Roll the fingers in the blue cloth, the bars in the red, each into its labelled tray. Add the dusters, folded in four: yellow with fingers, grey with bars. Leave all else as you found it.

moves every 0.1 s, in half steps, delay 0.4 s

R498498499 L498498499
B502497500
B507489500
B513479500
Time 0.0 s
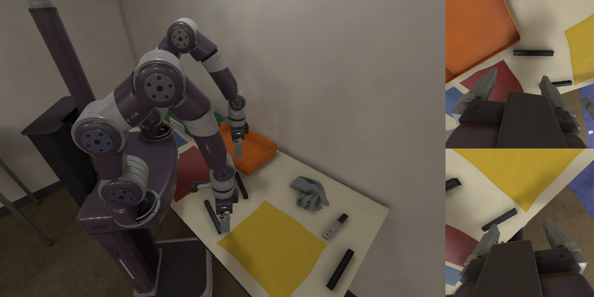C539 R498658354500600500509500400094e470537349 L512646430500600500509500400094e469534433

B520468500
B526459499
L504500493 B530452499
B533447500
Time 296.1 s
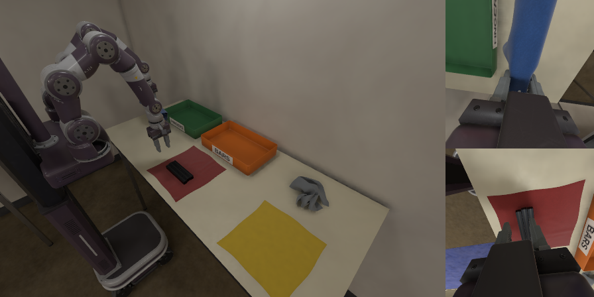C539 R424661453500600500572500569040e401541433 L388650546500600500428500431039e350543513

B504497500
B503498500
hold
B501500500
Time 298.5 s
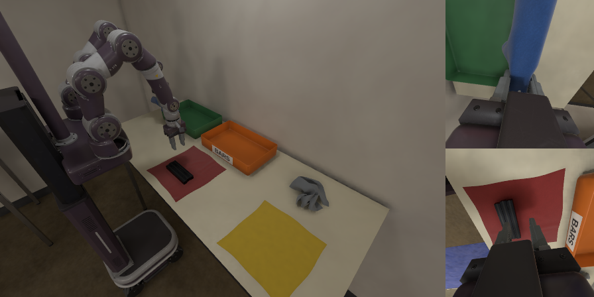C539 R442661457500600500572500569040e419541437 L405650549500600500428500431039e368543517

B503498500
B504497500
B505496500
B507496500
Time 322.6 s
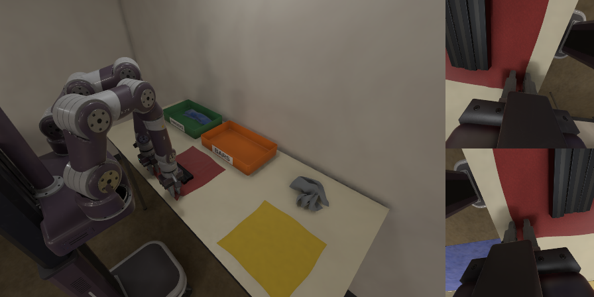C539 R441691407499600500572500569018e436565394 L409691441500600500428499431018e412564443

R505504503501500498497 L503506505500500500497
L503506505
R502504501500500500500
hold
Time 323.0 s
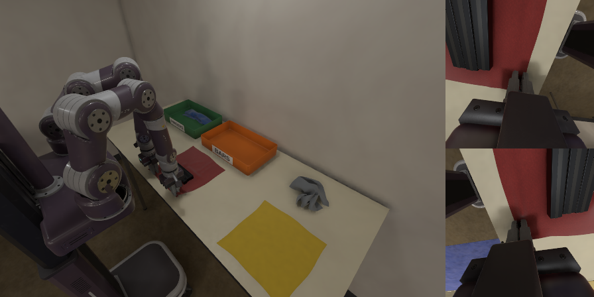C539 R442691407499600500572500569007e436566394 L409691442500600500428499431009e412564443

R502502501
L499506502502500499490
hold
L498506501500500500500
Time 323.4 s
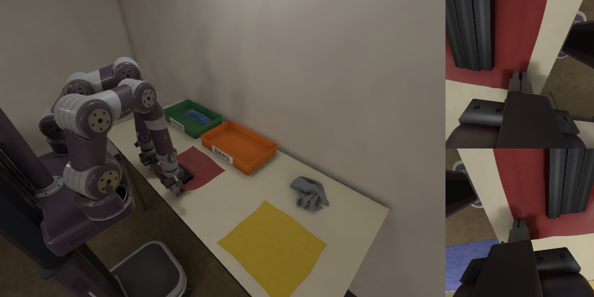C539 R442691408500600500572500569002e436566395 L410691442500600499427499431006e412564444

hold
hold
hold
hold
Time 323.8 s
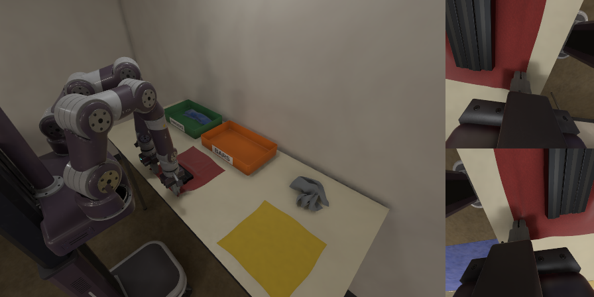C539 R443691408500600500572500569002e436566395 L410691442500600500427500431001e412564443

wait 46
R502492501 L501496504
R503484503 L503488505
R503484503 L501484504
R500488500 L499486502
R499492498
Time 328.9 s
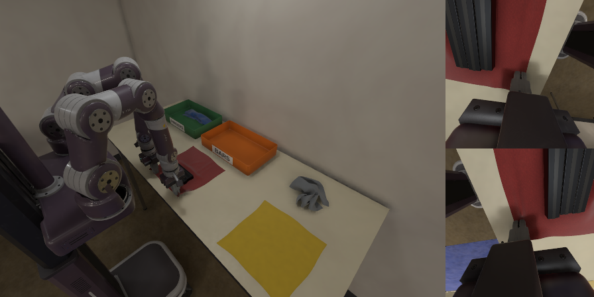C539 R443691408500600500572500569002e436566395 L410691443500600500428500431001e412564443

hold
hold
hold
R501500498 L498498499
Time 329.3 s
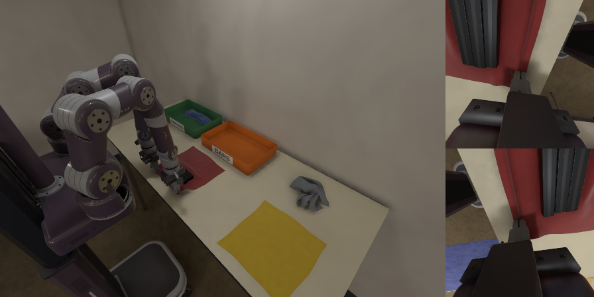C539 R443688409500600500572500569002e436563394 L411688444500600500428500431001e410562443

hold
hold
hold
hold
Le473500484
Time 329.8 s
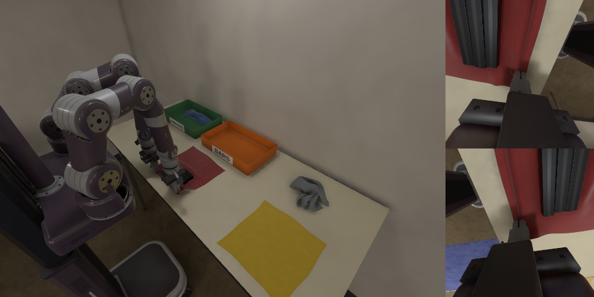C539 R443688409500600500572500569002e436563394 L411688444500600500428500431001e410561443

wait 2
R503488503498500501500 L503486503499500502500
R508476508497500503500 L509474506497500505500
R511472511495500505500 L513472512495500505500
R513476512495500505500 L515476514495500505500
R518478517492500508500 L519476515490498508500
R521482520489500511500 L520478518487498511500
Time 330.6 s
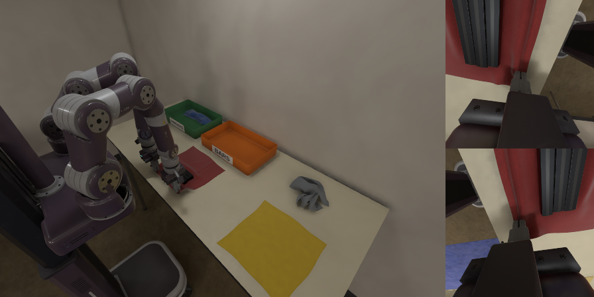C539 R444687410499600499572501569002e436563394 L411687444499600499428499431001e410560443

R523484521488500513500 L521484520486500513500
R521488520488500513500 L520490524488500513500
R521494520486500513500 L521494522488500513500
R521500520486500513500 L520498520488500513500
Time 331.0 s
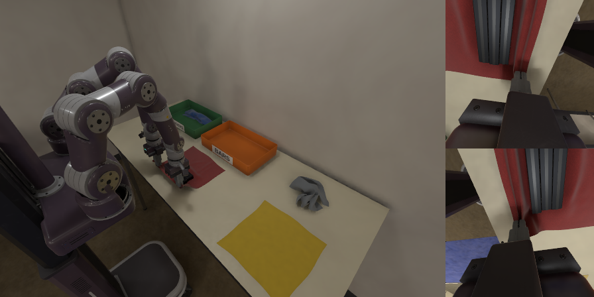C539 R447682413493600494572509569002e438560393 L415681447494600494428492431001e408556445

R520504520486500513500 L520502518486500513500
R516506517486500513500 L517506515486500513500
R515510514489498511500 L515510512488500513500
R513514512489498511500 L513514512488500513500
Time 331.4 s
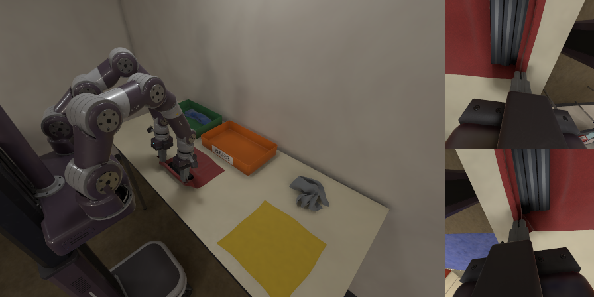C539 R453680418483597484570524567002e444564398 L420680453483597484430477432001e408558450

R511514507489500511500e526538526 L510514509488500513500e510532511
R507512504489502511500e528530528 L506512508489500511500e510544515
hold
R499502498498500501500 L500504500497500503500
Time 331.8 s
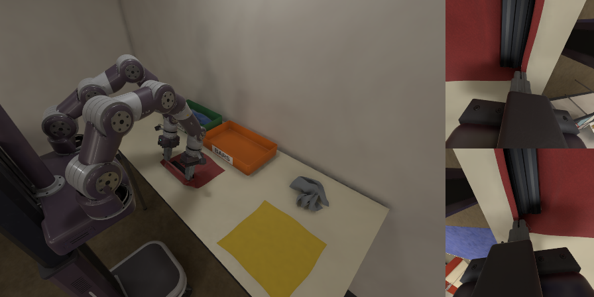C539 R456682422475594476567535565002e448570401 L424681455475594476432465435001e410564453

hold
hold
L498498499
hold
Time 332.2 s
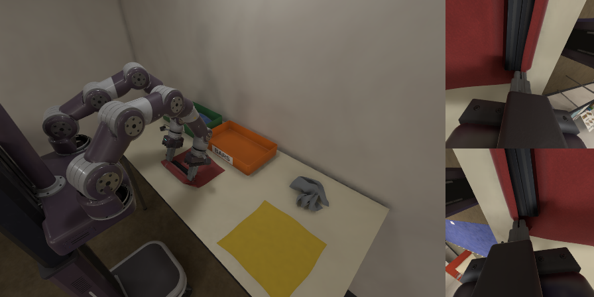C539 R457684423468590470565544562002e453576406 L425684457469590470435456438001e412572455

hold
hold
R500498500500500500507 L500498500502500501514
R501498502500500500510 L501498502502500501511
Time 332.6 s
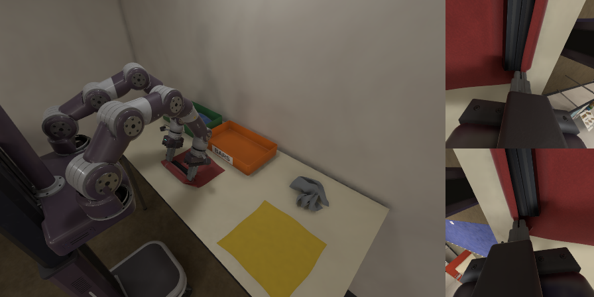C539 R457684423469590470565543562002e453576406 L425684457469590469435456438001e413572456

R503498503 L501498502
R503498503500500500504e506500508 L501496502500500500504e501504502
R503496503e508498508 L503494503e501502502
R505494503500500500504e508498508 L505494505501500498504e499500502
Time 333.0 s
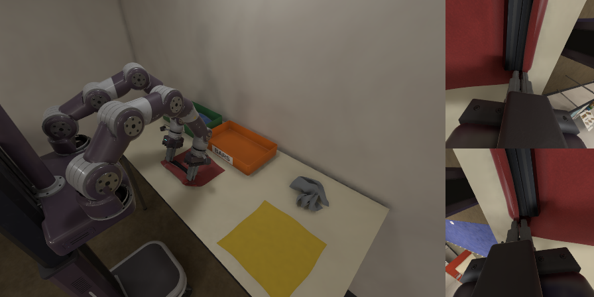C539 R457684423468590470565544562012e453576406 L425684457468590470435456437015e413572455

R509490506502500499500e507496506 L508492508e499502504
R511486511503500497504e507492506 L513488512503500497504e499500502
R516484517503500497500e508490508 L519484515e499500502
R520484518503498497500e510492509 L520484520503500497500e498500501
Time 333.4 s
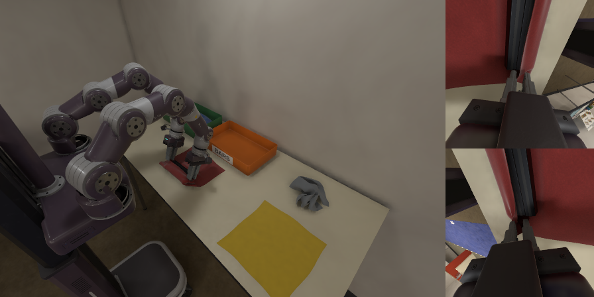C539 R458683424468590470565544562020e454576407 L426683458468590470435456437021e413572456

R525486521506500493500e508492502 L523486523506500493500
R528488526511500489503e503490497 L527488524511500489500
R531488529514500487500e499490498 L530488527514500487500
R533488530512500487500e501494498 L530488529514500487504
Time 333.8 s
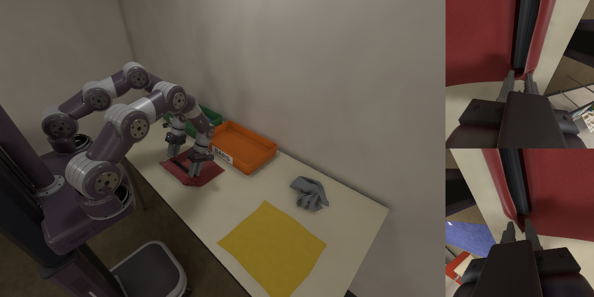C539 R462681427470591471566541563024e455574408 L429681461470591471435458437024e412572456

R533490530512500487500e502496499 L533492532512500485500
R535494532514500485500 L535496532512500485500
R534498534512500487500 L535500532512500487500
R534502534511500489504 L536502535511500489500
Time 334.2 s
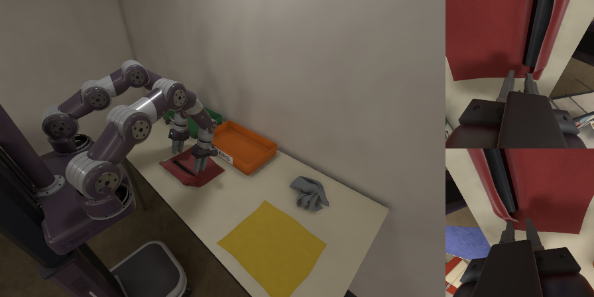C539 R469678433478595479569530566027e456571408 L436678467478595479431470434026e411570456

R535508532511500489500 L540506538511500489500
R539512531511500489500 L543510539511500489500
R538514529511500489497 L542512536511500489500
R534512528511500489500 L537512531511500489500
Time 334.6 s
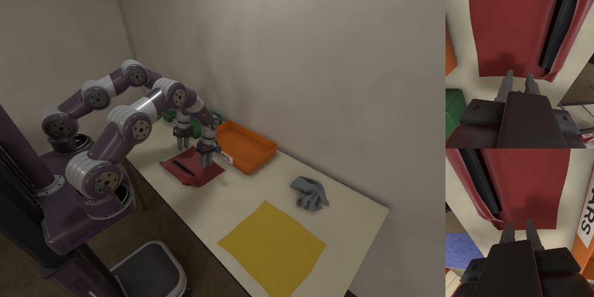C539 R475678440486598486571520568027e456571408 L443678474486598486429481432028e411570456

R525510521512500487500 L529510524511500489500
R517506515511500489500 L519506515511500489500
L509502506
R502498501503500497500 L502498501
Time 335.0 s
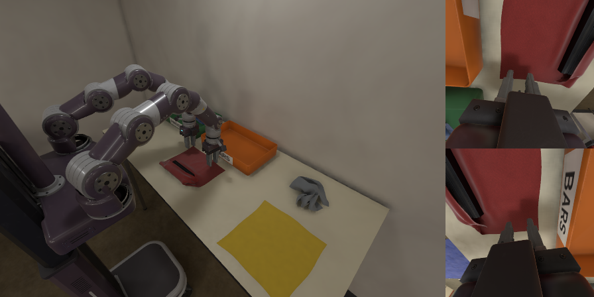C539 R484681446493600494572509569031e458575409 L452681482494600494428491431028e413575457

hold
hold
hold
R499518498 L500520500
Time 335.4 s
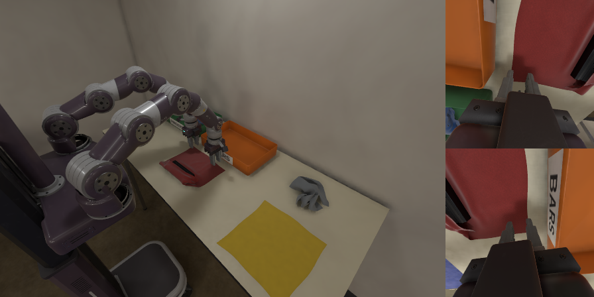C539 R487682449499600500572500569028e458576409 L455682485499600500428499431028e413576458

R501536498 L501538498
R501540498 L502540499
R502530501 L502528499
R500518500 L501518498
R498510499 L499510498
